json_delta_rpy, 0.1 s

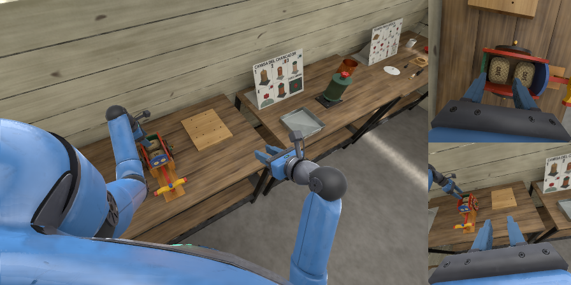R 462 -5 415, 53 63 -57, 77 -64 0, 33. L 492 535 180, 23 -11 -97, -64 -76 -7, 57. Base. Head 21 55. Camera 97 26 941, 53 21 -82, 36 -93 0

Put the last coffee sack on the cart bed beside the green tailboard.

{"left": {"position": {"x": -6.5, "y": -12.1, "z": 0.8}, "rotation": {"roll": 1.1, "pitch": 2.7, "yaw": 0.0}, "grip": 0.18}}
